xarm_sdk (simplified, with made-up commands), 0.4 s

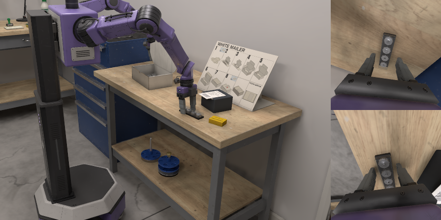R 476 -425 18, 3 -14 -99, 97 25 0, 58. L 659 337 67, 16 -4 -99, -37 92 -10, 58. Base. Camera -316 -1701 670, 42 81 -40, 89 -45 2
right.set_servo_cartesian([475.7, -424.8, 18.0, -179.9, 8.1, 104.7])
right.set_gripper_position(528)
left.set_servo_cartesian([659.4, 336.7, 66.8, -174.1, 7.7, -157.3])
left.set_gripper_position(526)
base.move(0.0, 0.0, 0.0)

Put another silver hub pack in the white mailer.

right.set_servo_cartesian([475.5, -424.8, 18.1, -179.9, 8.1, 104.7])
left.set_servo_cartesian([667.2, 334.3, 22.5, -174.0, 8.0, -157.2])
